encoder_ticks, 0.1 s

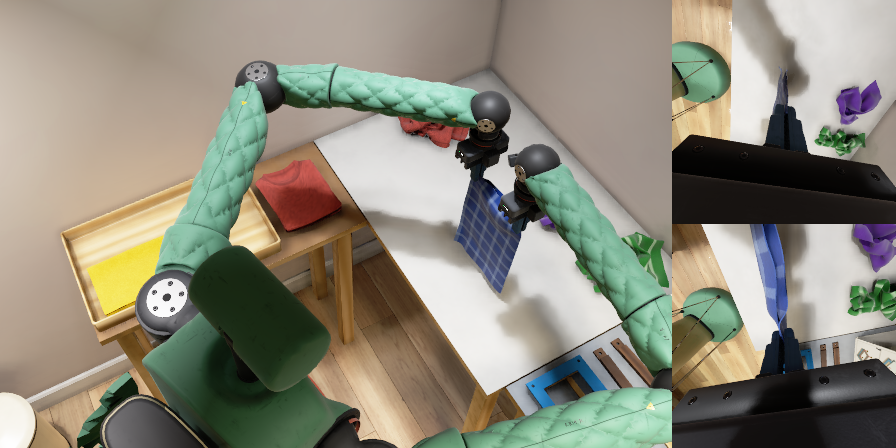R joints 93 37 -85 105 94 -96 -2, 754 -92 310, 0 0 -100, 94 -34 0, 4. L joints 99 32 -93 96 -83 91 -46, 812 65 311, 0 0 -100, 94 -34 0, 3. Torso joints 692. Base. Camera -155 -438 1620, 40 41 -82, 68 -74 -4
3110,2470,1081,3245,3114,957,2026,4,3170,2411,995,3137,1103,3082,1524,3,692,0,0,2048

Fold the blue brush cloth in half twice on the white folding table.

3110,2470,1081,3245,3115,957,2026,6,3170,2411,995,3137,1103,3083,1524,1,692,0,0,2048
